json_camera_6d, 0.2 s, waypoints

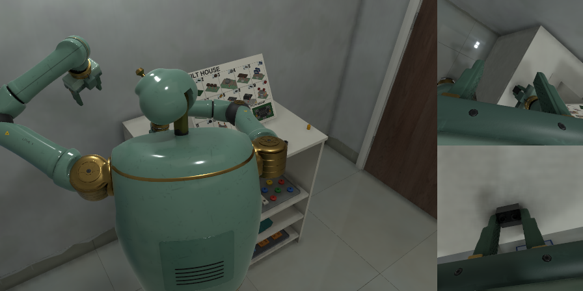R -221 26 1442, -2 79 61, 52 53 -67, 31. L -432 -172 1204, -11 45 89, 60 -68 42, 73. Base. Camera 926, 2 -79 -61
{"right": {"position": [-0.221, 0.026, 1.442], "rotation": [0.857, -0.302, 0.419, 0.516, 0.528, -0.674], "gripper": 0.031}, "left": {"position": [-0.432, -0.172, 1.204], "rotation": [-0.791, -0.578, 0.200, 0.602, -0.679, 0.419], "gripper": 0.073}, "base": [0.000, 0.000, 0.000]}

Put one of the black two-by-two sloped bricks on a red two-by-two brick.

{"right": {"position": [-0.214, -0.002, 1.421], "rotation": [0.856, -0.294, 0.425, 0.515, 0.539, -0.666], "gripper": 0.021}, "left": {"position": [-0.432, -0.172, 1.204], "rotation": [-0.791, -0.578, 0.200, 0.602, -0.679, 0.419], "gripper": 0.073}, "base": [0.000, 0.000, 0.000]}
